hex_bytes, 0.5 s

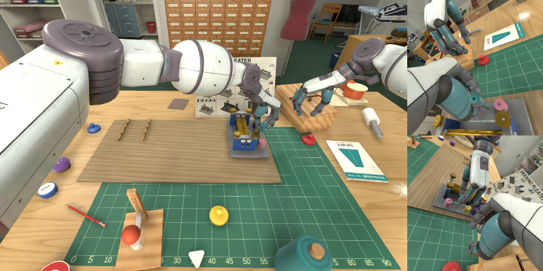R 420 419 625, 0 100 0, -94 0 34, 30, tips 21 32 153, 34 83 155, 9 83 154. L 249 473 606, 0 100 0, -94 0 -34, 17, tips 22 -39 153, 34 -76 155, 8 -76 154. Base. Head 0 41. Camera 584, 0 66 75, 100 0 0

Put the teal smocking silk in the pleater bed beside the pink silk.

800800800800800800BD680080080080080080080080080081180F8AA800800800FBE7EA8077FE7FD80E7FD80D7FB7FD800800800800800
